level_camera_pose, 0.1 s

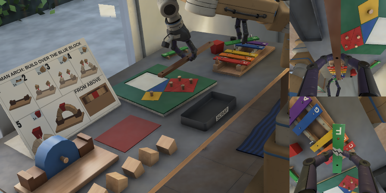R 334 620 1610, 0 100 1, 15 1 -99, 22, tips 0 -20 145, 0 19 145. L 84 576 1384, 22 94 26, -76 0 65, 13, tips 0 13 144, 0 -16 145. Base. Camera 749, -6 46 89, 99 13 0
R583655652500600501515501401022t500500500i500500500 L521644596522594526424500565013t500500500i500500500 B500500500

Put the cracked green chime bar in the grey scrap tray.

R584655653500600501515501401007t500518493i500476490 L521644596522594526424500565000t500468480i500549463 B502506512
